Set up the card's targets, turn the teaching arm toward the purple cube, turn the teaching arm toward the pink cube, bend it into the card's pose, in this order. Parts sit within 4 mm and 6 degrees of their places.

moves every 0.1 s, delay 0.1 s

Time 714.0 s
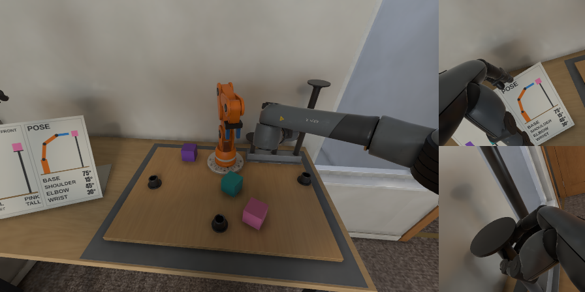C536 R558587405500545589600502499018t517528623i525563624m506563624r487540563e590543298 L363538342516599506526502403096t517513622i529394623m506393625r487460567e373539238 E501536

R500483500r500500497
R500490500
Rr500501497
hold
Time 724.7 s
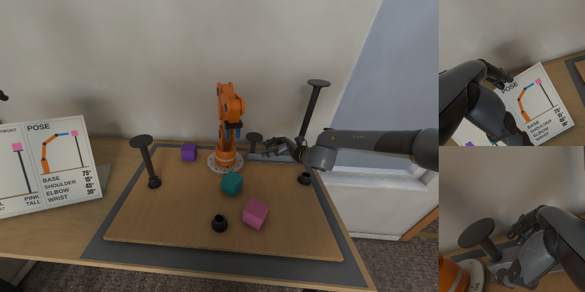C536 R545613396419551529534502594052t517513623i527581625m506581625r487541567e599540291 L363538342516599506526502404096t517513622i529394623m506393625r487460567e373539238 E501536

hold
R492500507
R485500513
R481501516
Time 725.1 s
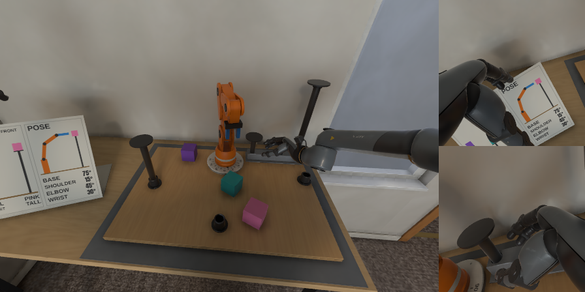C536 R544613398419551529535502594052t517513623i527581625m506581625r487541567e598541293 L363538342516599506526502404096t517513622i529394623m506393625r487460567e373539239 E501536

R481502516
R484501513
R489500510t500503500i500497500m500497500
R494499505t500509500i499492500m500492500
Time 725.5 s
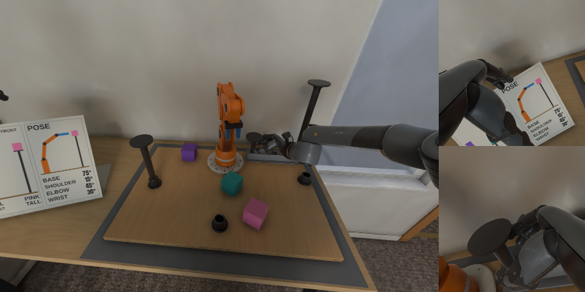C536 R536614404419551529534502594052t517513623i527581625m506581625r487541567e591543298 L363538342516599506526502404096t517513622i529394623m506393625r487460567e373539238 E501536

Rt500512500i499488500m500488500
R499500501t500511500i499488500m500488500
R499500501t500510500i499488500m500488500
R498500501t500509500i499494500m500495500
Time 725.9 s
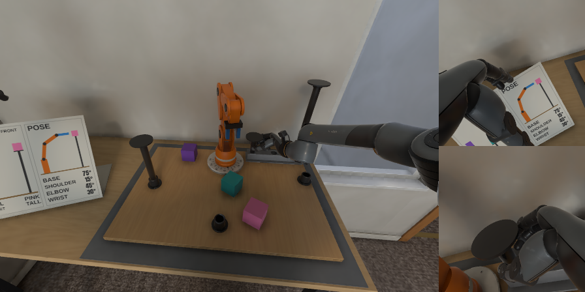C536 R535613406419551529535502594029t517523623i526570625m506569625r487541567e588543299 L363538342516599506526502403096t517513622i529394623m506393625r487460567e373539239 E501536

Rt500502500i500495500m500496500
R499499500t500501499i500497499m500498499
R500498499t501508497i499493498m500495498r500500498
R500494499t502516495i499491497m500493497r500500497
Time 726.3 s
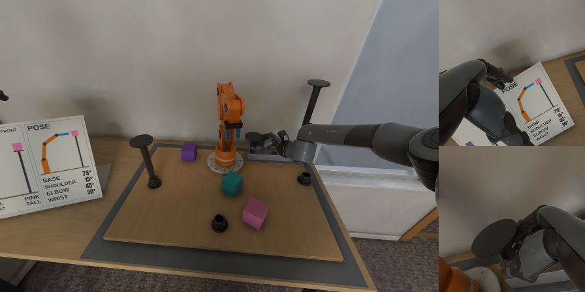C536 R534613406419551529535502594020t517527624i525564625m506563625r487541567e588543299 L363538342516599506526502404096t517513622i529394623m506393625r487460567e373539239 E501536

R500489500t502518495
R500483501t502518495i499490497m500492497r500500497
R499478500r500500497
R499478499t502517495
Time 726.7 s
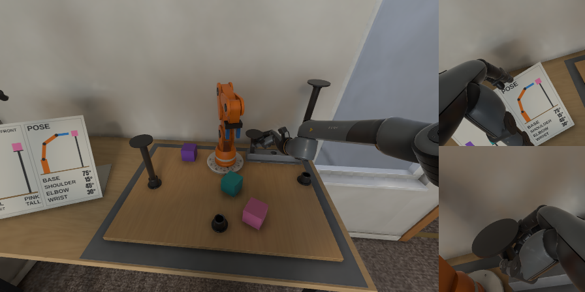C536 R534609406419551529535502594018t517528623i525563625m506562624r487541563e588539299 L363538342516599506526502404096t517513622i529394623m506393625r487460567e373539238 E501536

R500483499r500500497
R501491499
R501496500
Rr500501497
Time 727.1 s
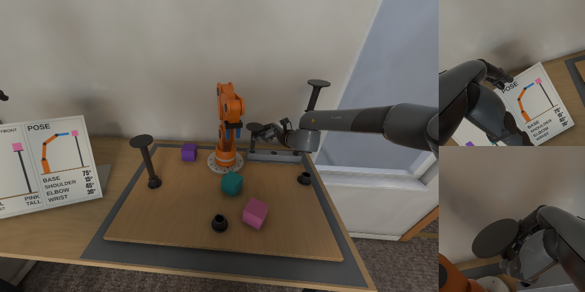C536 R534602406419551529535502594018t517528623i525563625m506562624r487541560e587533298 L363538342516599506526502404096t517513622i529394623m506393625r487460567e373539239 E501536

hold
R500499498500499500500
R500492488500496499500
R501485476500492499500
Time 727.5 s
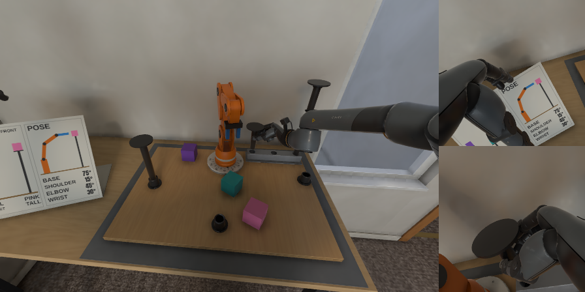C536 R534601405419551529534502594018t517528623i525563625m506562624r487542557e587533298 L363538342516599506526502404096t517513622i529394623m506393625r487460567e373539238 E501536

R500483464499487499500
R499483458499484500500e517479479
R498485457500483503500e518486480
R497488459500482505500e515491483
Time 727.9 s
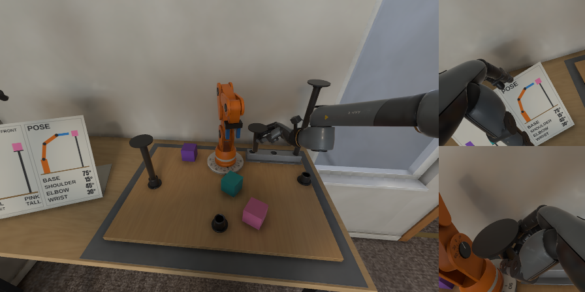C536 R534595391416552514518502598018t517528623i525563625m506562624r487542557e593524290 L363538342516599506526502403096t517513622i529394623m506393625r487460567e373539239 E501536

R498493462500482506500
R498498463500483507500
R495502464499483507500
R489504463499483506500
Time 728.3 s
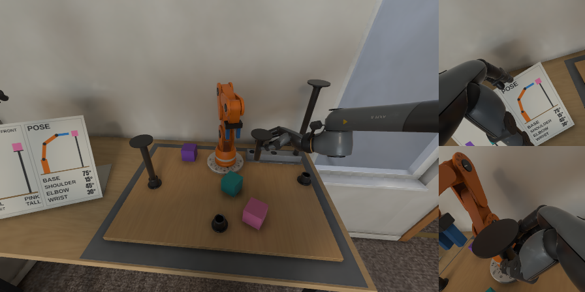C536 R533591372411545493493501600018t517528623i525563625m506562624r487542557e600522284 L363538342516599506526502403096t517513622i529394623m506393625r487460567e373539238 E501536

R481504462499483504500
R474503460500483502500
R469503460501484500500
R467504462501485498500
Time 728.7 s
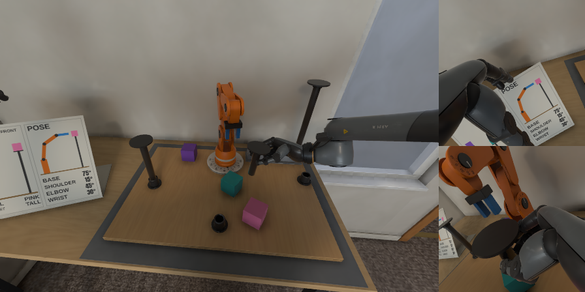C536 R526592354413539470468501595017t517528623i525563625m506562624r487542557e602523283 L363538342516599506526502403096t517513622i529394623m506393625r487460567e373539238 E501536

R465504464501485497500
R465503467502486496500
R467503468503488496500
R471504468503489497500
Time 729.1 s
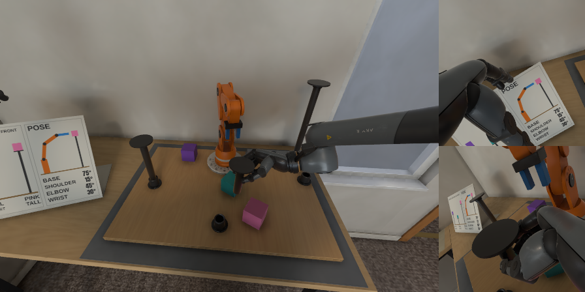C536 R512594337423543453448501586017t517528623i525563625m506562624r487542557e598521284 L363538342516599506526502404096t517513622i529394623m506393625r487460567e373539238 E501536

R476507473502491497500
R481510480502493497500
R488515488501495499500
R493519494501497500500
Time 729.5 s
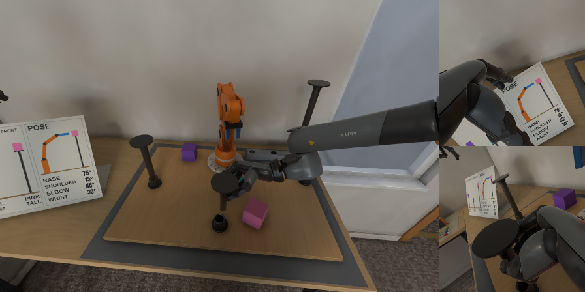C536 R501597325432549445437500578017t517528623i525563625m506562624r487542557e594519287 L363538342516599506526502404096t517513622i529394623m506393625r487460567e373539239 E501536

R497516497
R499511498
R500505499
R500502500500500499500
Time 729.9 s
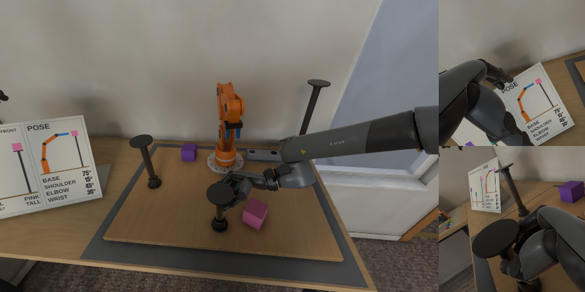C536 R499604323434549443435500576017t517528623i525563625m506562624r487542557e593523290 L363538342516599506526502403096t517513622i529394623m506393625r487460567e373539238 E501536

R500500500
hold
hold
R500501501
R499503501
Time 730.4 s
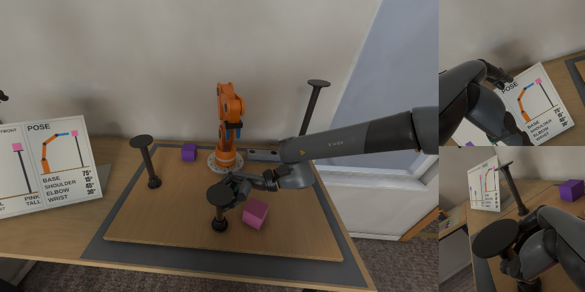C536 R500605323434550443435500576017t517528623i525563625m506562624r487542557e593523290 L363538342516599506526502403096t517513622i529394623m506393625r487460567e373539238 E501536

R499505501
R500506500
R500505499
R500504499
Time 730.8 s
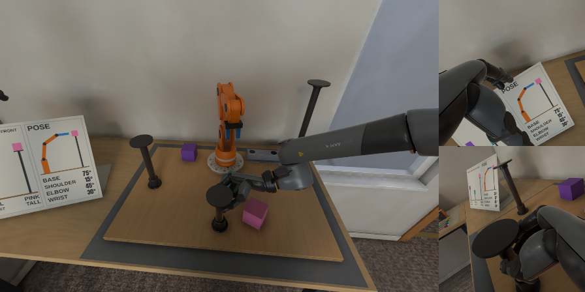C536 R499607323434550443435500576017t517528623i525563625m506562624r487542557e592525291 L363538342516599506526502404096t517513622i529394623m506393625r487460567e373539238 E501536

R501504500
R501505500
R500505499
R499505499
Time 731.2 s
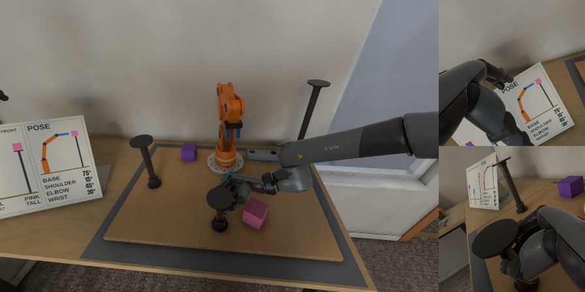C536 R500609323434550443435500576017t517528623i525563625m506562624r487542557e592526292 L363538342516599506526502404096t517513622i529394623m506393625r487460567e373539238 E501536

R499506500
R499506500
R500505500
R500505500
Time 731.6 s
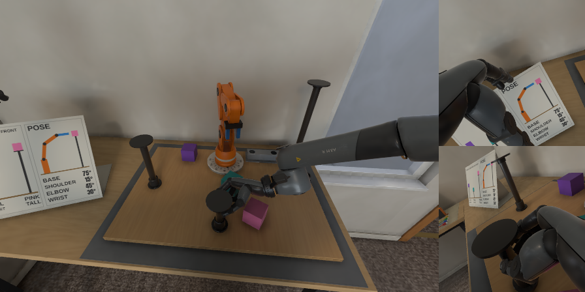C536 R499611323434550443435500576017t517528623i525563625m506562624r487542557e592528293 L363538342516599506526502404096t517513622i529394623m506393625r487460567e373539238 E501536

R501505500
R501506500
R501506500
R500505499
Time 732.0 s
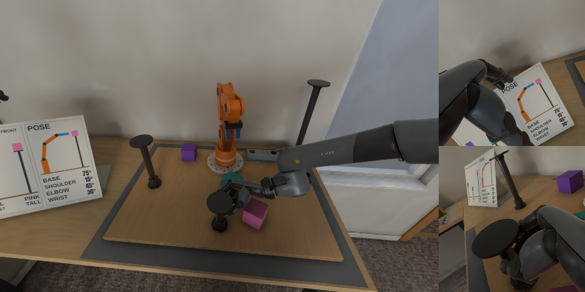C536 R499614323434550443435500576017t517528623i525563625m506562624r487542557e592530294 L363538342516599506526502404096t517513622i529394623m506393625r487460567e373539239 E501536

R500500500
R500499500
hold
hold
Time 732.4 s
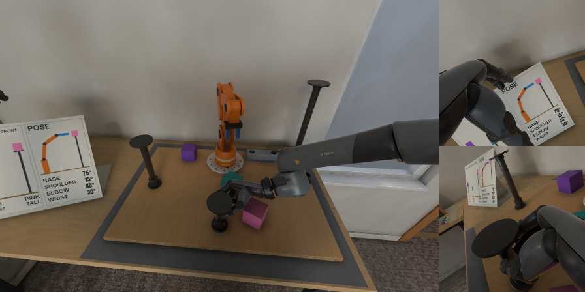C536 R499614323434550443435500576017t517528623i525563625m506562624r487542557e592530294 L363538342516599506526502404096t517513622i529394623m506393625r487460567e373539238 E501536

hold
hold
R500500500500499500500t502510498i500494498m500496499r500501500
Rt500501500i500499500m500499500r500501500
Rt500499500i500501500m500501500r500499500
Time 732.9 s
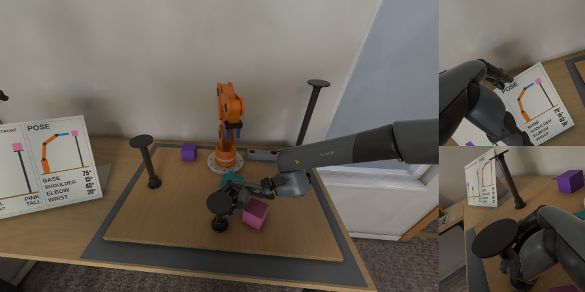C536 R499613323435550443434500575018t517528623i525563625m506562624r487542557e592530294 L363538342516599506526502404096t517513622i529394623m506393625r487460567e373539238 E501536

R501500501500499500500t500499500i500502500m500502500r500499500
R510499507t500499500i500502500m500502500
R519498514t500498500i500503500m500503500
R524498517500501500500t500492500i501509500m500509500r500499503
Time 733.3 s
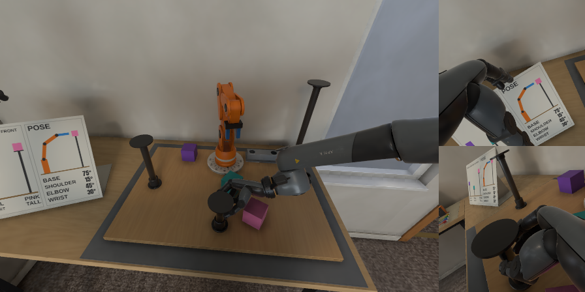C536 R501613324435550442434500575022t517526623i525565625m506564624r487541557e592530294 L363538342516599506526502404096t517513622i529394623m506393625r487460567e373539239 E501536

R523497516500502500500t500498500i500503500m500504500r500499505
R518493514501505499500t500494500i501506500m500507500r500499505
R512489512502508498500t500498500i500502500m500503500r500499506
R506487509502511497500t500492500i501507499m500508500r500500505
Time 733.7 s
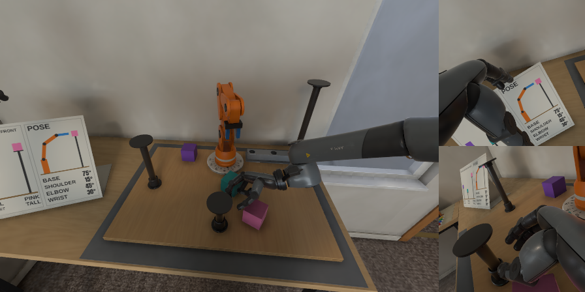C536 R510612331433551445437500577033t517522623i526571625m506570624r487540561e594529292 L363538342516599506526502403096t517513622i529394623m506393625r487460567e373539238 E501536

R500486506501514497500t500498500i500502499m500502500
R497485505502515497500t500493500i501506500m500506500
R496485505502515497500t500497500i500502500m500502500r500500501
R497487504501514496500t500492500i501507500m500508500
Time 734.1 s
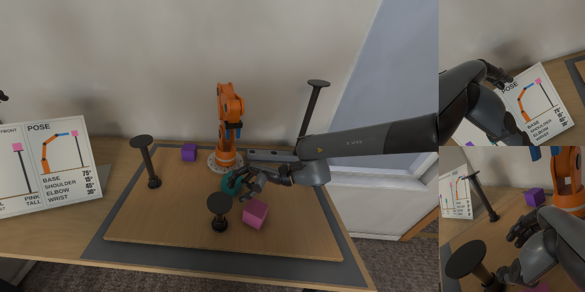C536 R511606336426555461453500588044t517516623i526576624m506576625r487540566e599523286 L363538342516599506526502403096t517513622i529394623m506393625r487460567e373539239 E501536

R498490504501512496500t500497500i500502500m500502500
R499493505501511496500t500493500i501507500m500507500
R500494506501512496500t500498500i500502500m500502500
R501495507501512495500t500493500i501507500m500507500
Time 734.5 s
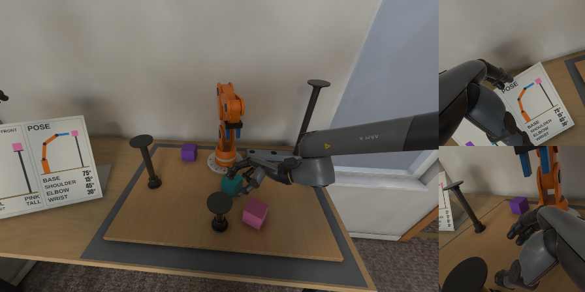C536 R509602339424560476471501596056t517510624i527582625m506582625r487540567e601518281 L363538342516599506526502403096t517513622i529394623m506393625r487460567e373539239 E501536

R502496507501511495500t500497500i500502500m500502500
R502498508501512494500t500493500i501507500m500507500
R504500510501513493500t500491500i501509500m500509500
R504502511500514492500t500494500
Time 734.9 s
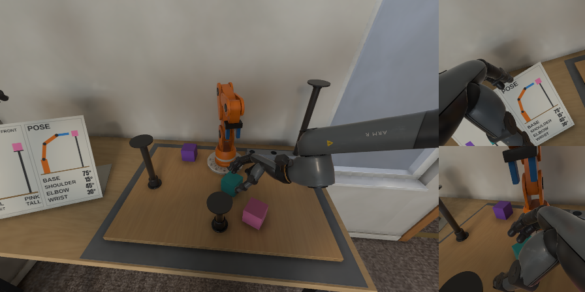C536 R510600343426566491490501599067t517504624i527588625m506588625r487540567e602516278 L363538342516599506526502403096t517513622i529394623m506393625r487460567e373539239 E501536

R504504511499514491500t500497500
R502504510499515491500
R499504510499515490500
R498504509498515490500
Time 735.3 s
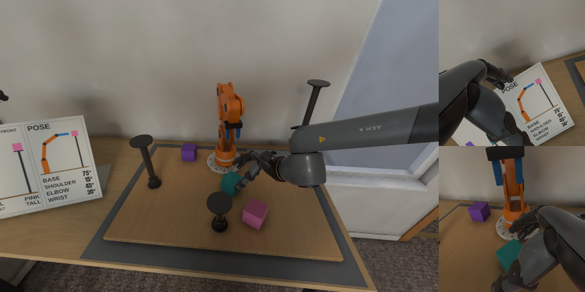C536 R511602349434575506512502599082t517497624i528596625m506596625r487540567e599515280 L363538342516599506526502404096t517513622i529394623m506393625r487460567e373539238 E501536

R497503509498515491500
R497504508497515490500
R496503509497514490500
R496503509497514491500
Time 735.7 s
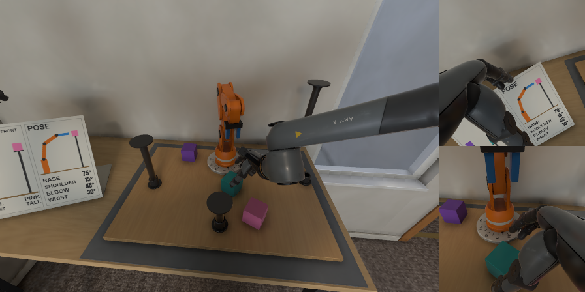C536 R511605354449584517535502594082t517497624i528596625m506596625r487540567e590512286 L363538342516599506526502404096t517513622i529394623m506393625r487460567e373539239 E501536

R497504508496513492500
R497503506496512493500
R496502506497510494500e476497509
R497502505497508495500
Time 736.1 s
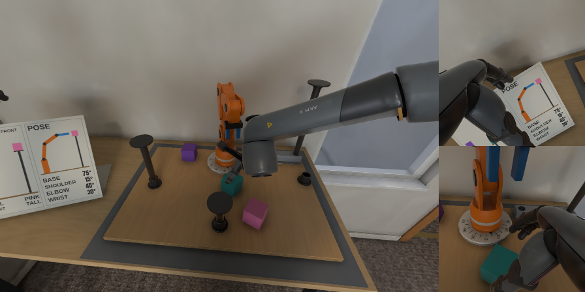C536 R510607358464591520553502585082t517497624i528596625m506596625r487540567e579510291 L363538342516599506526502404096t517513622i529394623m506393625r487460567e373539238 E501536

R498501503497506496500
hold
R500500500500501500500
hold
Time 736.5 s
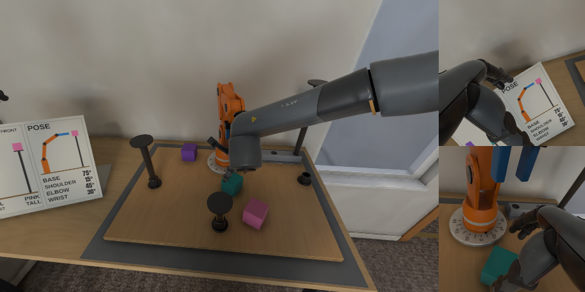C536 R509608359471594520560502580082t517497624i528596625m506596625r487540567e573510293 L363538342516599506526502404096t517513622i529394623m506393625r487460567e373539238 E501536

R500500500
R500501500
R499509501
R499518501
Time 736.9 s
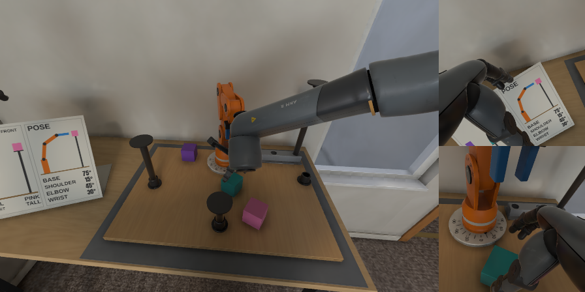C536 R509608360471593520561502579082t517497624i528596625m506596625r487540567e573510294 L363538342516599506526502404096t517513622i529394623m506393625r487460567e373539239 E501536

R500523501
R500523501
R500519501
R500514501t500503500i500497500m500497500
